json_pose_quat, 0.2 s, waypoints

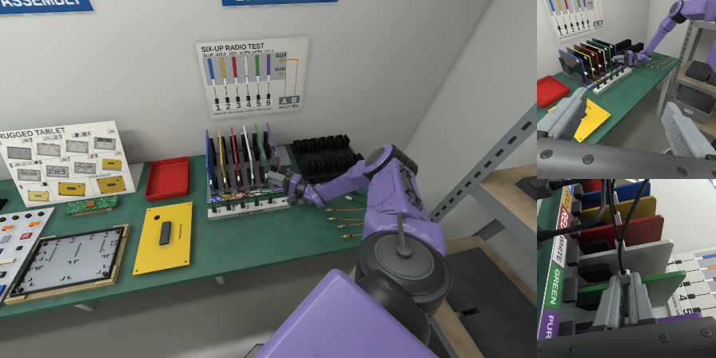R 557 -471 895, 94 33 2, -2 -1 100, 12. L 383 217 1187, 13 -95 -29, -98 -8 -18, 94. Base. Head -42 47. Camera 109 -54 1534, 51 -46 -73, -67 -74 0
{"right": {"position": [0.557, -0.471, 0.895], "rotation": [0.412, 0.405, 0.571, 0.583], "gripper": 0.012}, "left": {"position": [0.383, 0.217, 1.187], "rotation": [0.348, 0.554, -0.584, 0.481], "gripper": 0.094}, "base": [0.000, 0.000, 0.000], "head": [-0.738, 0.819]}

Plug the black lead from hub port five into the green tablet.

{"right": {"position": [0.561, -0.474, 0.893], "rotation": [0.408, 0.402, 0.576, 0.583], "gripper": 0.006}}
